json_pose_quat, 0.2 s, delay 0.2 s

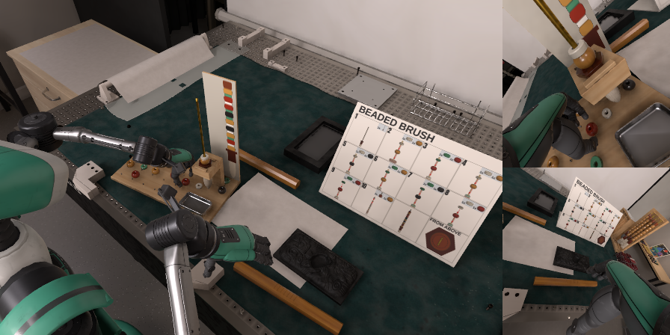R 382 -311 1033, 0 0 -100, 92 -38 0, 96, tips 15 -12 123, 21 106 124, 4 106 125, -13 107 122, -28 104 102. L 566 86 841, 0 0 -100, -99 -14 0, 22, tips 15 -21 124, 15 -73 125, 6 -44 74, -10 -40 66, -21 -39 60. Base. Camera 116 -598 1706, 52 47 -72, 66 -75 -1
{"right": {"position": [0.382, -0.311, 1.033], "rotation": [0.002, 0.831, 0.556, -0.001], "gripper": 0.096, "thumb": [0.015, -0.012, 0.123], "index": [0.021, 0.106, 0.124], "middle": [0.004, 0.106, 0.125], "ring": [-0.013, 0.107, 0.122], "little": [-0.028, 0.104, 0.102]}, "left": {"position": [0.566, 0.086, 0.841], "rotation": [0.001, 0.754, -0.657, 0.000], "gripper": 0.022, "thumb": [0.015, -0.021, 0.124], "index": [0.015, -0.073, 0.125], "middle": [0.006, -0.044, 0.074], "ring": [-0.010, -0.040, 0.066], "little": [-0.021, -0.039, 0.060]}, "base": [0.000, 0.000, 0.000]}

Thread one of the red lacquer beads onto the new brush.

{"left": {"position": [0.564, 0.086, 0.833], "rotation": [0.000, 0.754, -0.657, 0.000], "middle": [0.006, -0.043, 0.074]}}
